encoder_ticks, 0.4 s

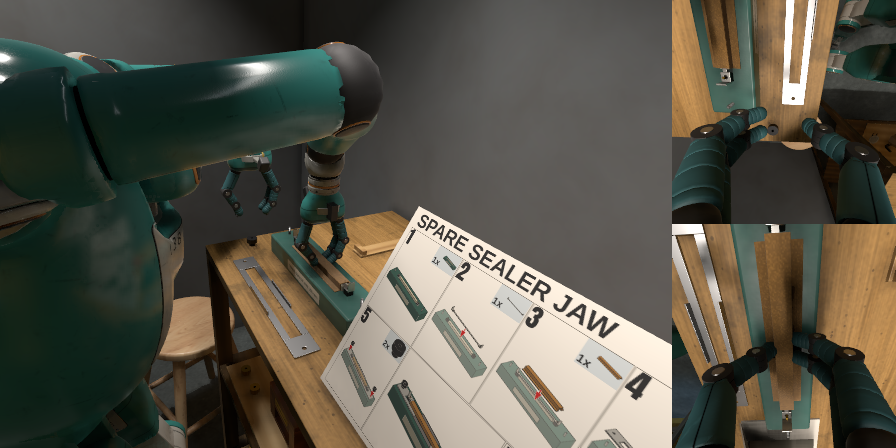R joints 109 16 -102 80 107 -63 70, 410 90 68, 0 0 -100, 98 18 0, 13, tips 0 -15 145, 12 14 145, -12 14 145. L joints 62 74 -50 139 -91 94 -92, 293 223 135, 0 0 -100, -98 -17 0, 38, tips 0 29 146, 12 -27 147, -12 -26 147. Torso joints 487. Base. Camera 182 -606 486, 31 85 -42, 94 -32 5
3283,2227,887,2964,3264,1329,2846,13,0,-15,145,12,14,145,-12,14,145,2756,2887,1477,3632,1010,3113,1004,38,0,29,146,12,-27,147,-12,-26,147,487,0,0,2048

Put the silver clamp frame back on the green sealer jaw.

3290,2235,892,2975,3266,1324,2849,19,0,-20,145,12,18,146,-12,18,146,2749,2941,1506,3631,1046,3104,960,40,0,29,146,12,-28,147,-12,-28,147,487,0,0,2048
